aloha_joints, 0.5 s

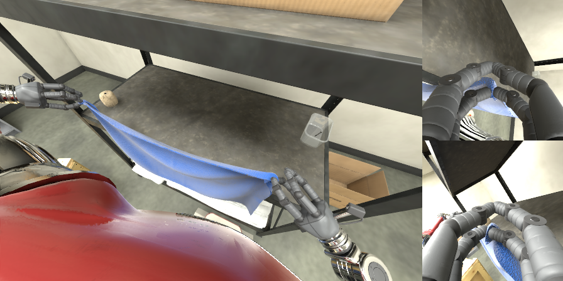R joints -33 22 -3 135 118 -42 28, 294 -82 1068, 49 84 23, 80 -32 -52, 0, tips 18 -2 147, 18 6 149, -18 1 143, -18 -14 149. L joints -17 51 67 69 -80 99 -98, 298 711 1060, 75 -46 -48, 17 -57 81, 0, tips 18 4 146, 18 -5 148, -18 -8 143, -18 8 144. Torso joints 522. Head 25 54. Camera 85 30 1436, 53 24 -81, 42 -91 0
[-0.292, 0.895, 1.168, 1.198, -1.396, 1.735, -1.710, 0.00, 0.018, 0.004, 0.146, 0.018, -0.005, 0.148, -0.018, -0.008, 0.143, -0.018, 0.008, 0.144, -0.582, 0.375, -0.058, 2.354, 2.059, -0.738, 0.487, 0.00, 0.018, -0.002, 0.147, 0.018, 0.006, 0.149, -0.018, 0.001, 0.143, -0.018, -0.014, 0.149, 0.522, 0.430, 0.949]

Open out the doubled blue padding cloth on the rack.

[-0.281, 0.928, 1.156, 1.132, -1.393, 1.741, -1.743, 0.00, 0.018, -0.028, 0.124, 0.018, 0.040, 0.110, -0.018, 0.027, 0.120, -0.018, -0.028, 0.118, -0.582, 0.375, -0.057, 2.354, 2.060, -0.738, 0.486, 0.00, 0.018, 0.029, 0.124, 0.018, -0.041, 0.110, -0.018, -0.033, 0.116, -0.018, 0.034, 0.113, 0.522, 0.430, 0.949]
